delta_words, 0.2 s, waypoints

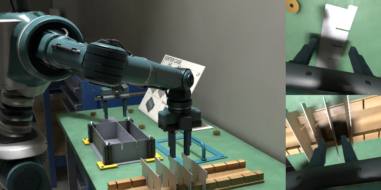R 93 418 1068, 0 100 0, 94 0 33, 32. L -128 471 1650, 0 100 0, -94 0 -34, 70. Base. Camera 529, -1 23 97, 100 3 0

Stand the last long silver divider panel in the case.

R right 0 tipaway 0 L left 2 down 11 away 1 tipaway 0 open 20 B500500500
